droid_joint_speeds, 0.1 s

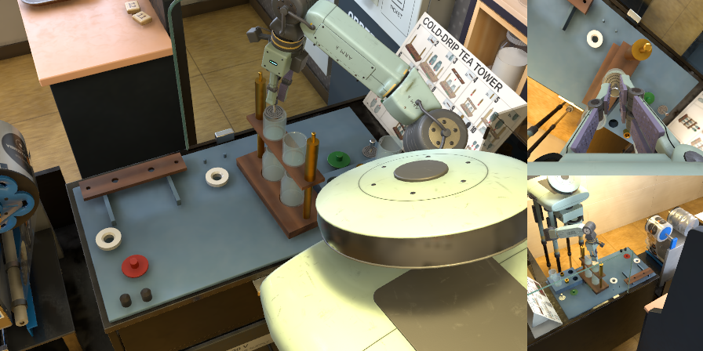R joints 71 115 -64 86 -64 106 0, 695 -157 290, 15 8 -99, 45 -89 0, 13. Torso joints 619. Base. Camera -127 382 1111, 57 -35 -74, -53 -85 0

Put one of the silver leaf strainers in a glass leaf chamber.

[0.03, -0.03, 0.00, 0.06, -0.01, -0.03, 0.01, 0.94, 0.000, 0.000, 0.000, 0.00]
